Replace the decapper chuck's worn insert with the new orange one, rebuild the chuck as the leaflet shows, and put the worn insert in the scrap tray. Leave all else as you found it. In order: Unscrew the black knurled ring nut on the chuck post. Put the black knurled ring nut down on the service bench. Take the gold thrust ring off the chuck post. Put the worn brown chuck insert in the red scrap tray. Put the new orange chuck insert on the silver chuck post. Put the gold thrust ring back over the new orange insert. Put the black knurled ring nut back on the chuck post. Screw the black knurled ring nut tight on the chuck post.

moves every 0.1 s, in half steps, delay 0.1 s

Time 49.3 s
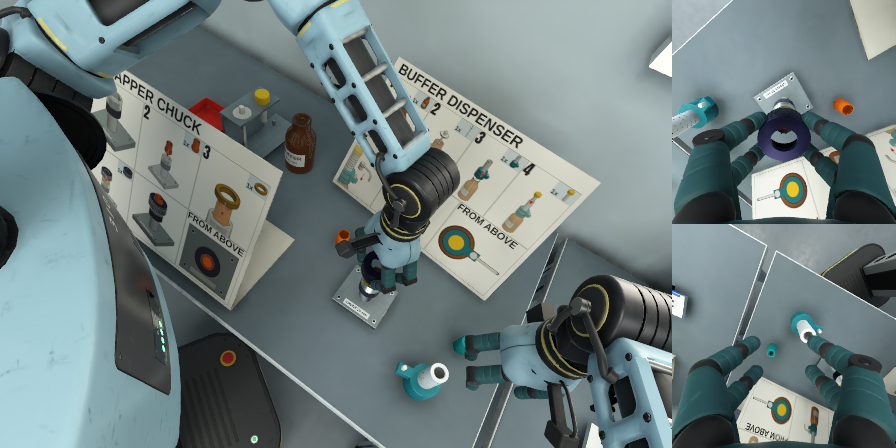C558 R570622270500600500401500513048t519468631i519532631m481532631r481468631e540553201 L533634311500600500466500594035t519525630i519475631m481475630r481525631e480540352

L392530434500580502500i501532486m501531487r501469486
L390560434500578502500i501532486m501531487r501469486
L396578439500574502500i501532486m501531487r501469486
L410596448500562502500i501532486m501531486r501469486
L428608460500550502500i501532486m501531486r501469486
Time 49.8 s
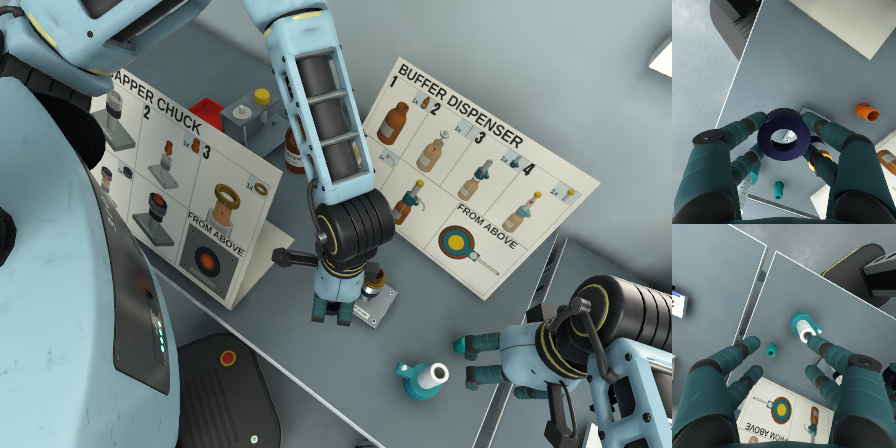C558 R570622270500600500401500513048t519468631i519532631m481532631r481468631e541553201 L512643297500600500519499598034t519525630i519475631m481475630r481525630e482540347

L452608474498534502500i501532486m501531486r501469486
L470600484498520500500i501532486m501531486r501469486
L485576493t499480493i501532486m501531486r501469486e526552481
L490556498i501532486m501531486r501469486e520548494
L494538501i501532486m501531486r501469486e514546511
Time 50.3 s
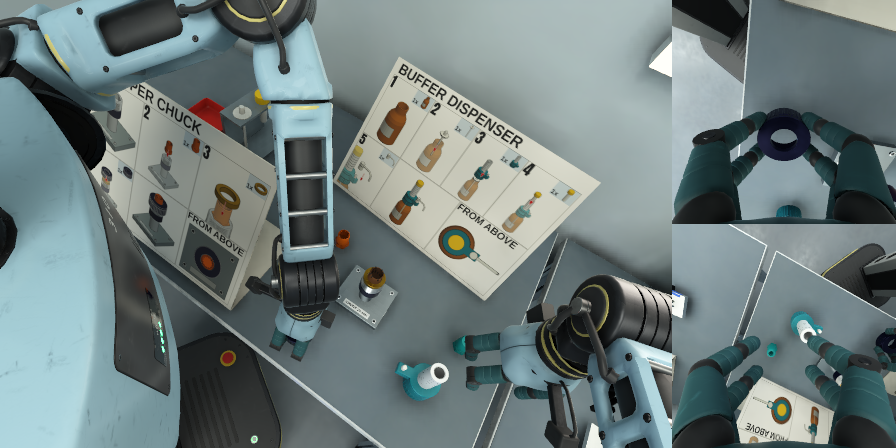C558 R570622270500600500401500513048t519468631i519532631m481532631r481468631e540553201 L504664292499600500538500592034t519525630i519475631m481475630r481525630e489551339

L498530502i501532486m501531486r501469486e511536508
L498520500i501532485m501531486r501469486e507526507
R496498501 Li501532485m501531486r501469486
R480498510 Li501532486m501531486r501469486
R457498522 Li501531486m501531486r501469486
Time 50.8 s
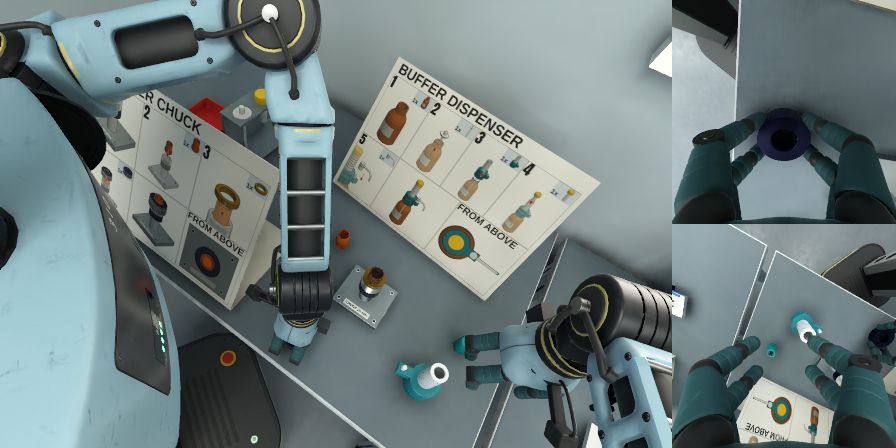C558 R569622270500600500401500513048t519468631i519532631m481532631r481468631e540553201 L504669292500600500538500592034t519525630i519475630m481475630r481525630e491556340

R428498537 Li501531486m501531486r501469486
R405496549 Li502532486m502531486r502469486
R394496563 Li502532486m502531486r502469486
R394494575e506474562 L498500502500502500500i502532486m502531486r502469486
R405494592e508472585 Li502531486m502531486r502469486
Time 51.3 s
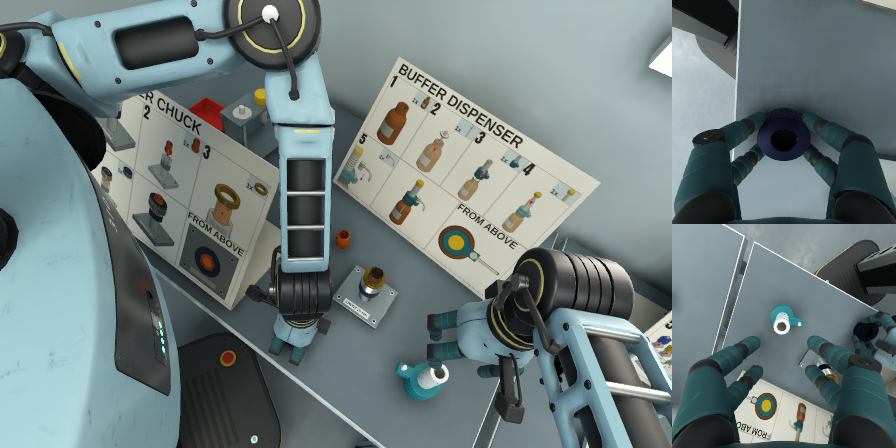C558 R554622279501600500401501513048t519468631i519532631m481532631r481468631e541550207 L504669292500600500538500592034t519525630i519475630m481475630r481525630e491556340

R419492603 Li502531486m502531486r502469486
R437500614 Li502532486m502531486r502469486
R452510621 Li502532486m502531486r502469486
R466540614 Li502532486m502531486r502469486
R473570597 Li502532486m502531486r502469486
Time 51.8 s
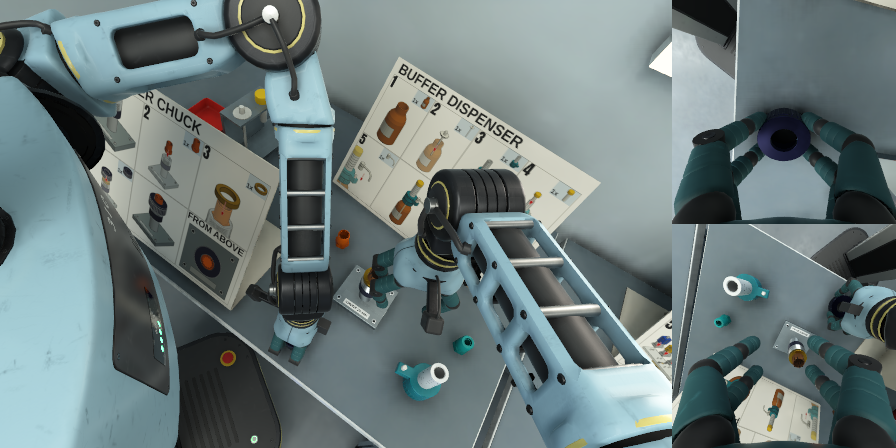C558 R539622300500600499401501513048t519468631i519532631m481532631r481468631e541548230 L504669292500600500539500592034t519525630i519475630m481475630r481525630e491556340

R481590568 Li502532486m502531486r502469486
R488594542 Li502532486m502531486r502469486
R494584521 Li502532486m502531486r502469486
R497572507 Li502532486m502531486r502469486
R498558502 Li502531486m502531486r502469486
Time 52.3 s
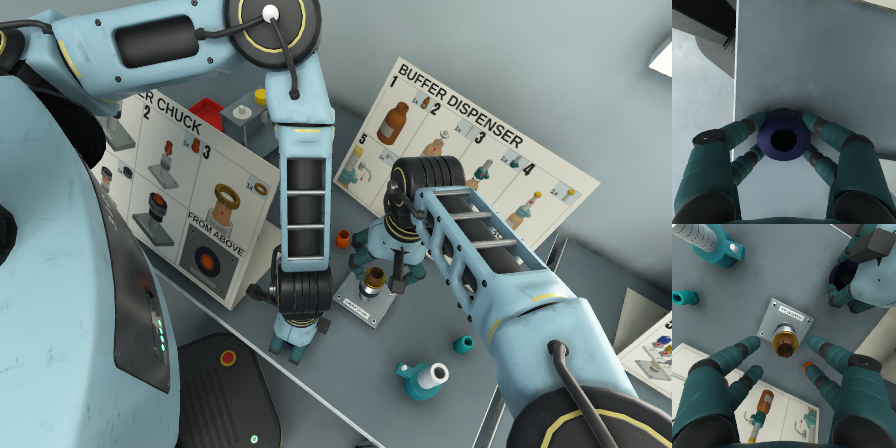C558 R536639312500600499401500513048t519468631i519532631m481532631r481468631e542557242 L504669293500600500539500592034t519525630i519475630m481475630r481525630e491556340

R498548498 Li502531486m502531486r502469486
R498532500 Li502531486m502531486r502469486
Li502532486m502531486r502469486
Li502532486m502531486r502469486
Li502532486m502531486r502469486
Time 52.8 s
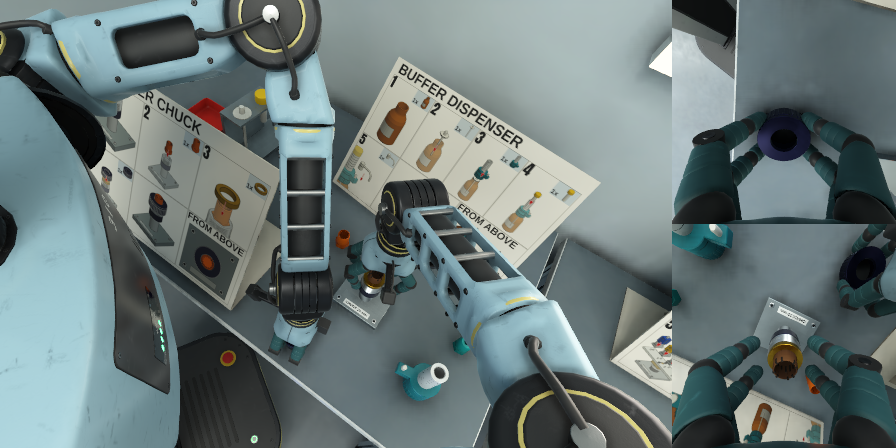C558 R536648312500600500401500513048t519468631i519532631m481532631r481468631e542560244 L504669292500600500539500592034t519525630i519475630m481475630r481525630e491556340

Li502531486m502531486r502469486
Li502531486m502531486r502469486
Li502531486m502531486r502469486
Li502532486m502531486r502469486
R498500498 Li502532486m502531486r502469486
L498500498i502532486m502531486r502469486
Li502531486m502531486r502469486
Li502531486m502531486r502469486
L498500500i502532486m502531486r502469486
Li502532486m502531486r502469486
Lt499481493i502532486m502531486r502469486
Rt500511500i500489500m500489500r500511500 L498500500500498500500t500489497i501518494m501518494r501482494
R498500502t500512500i500488500m500488500r500512500 L498500500500496500500t500499500i500502500m500502500r500498500e500510510
R497500504t500512500i500488500m500488500r500512500 L498500500500494500500t500502500i500498500m500498500r500502500e501516515
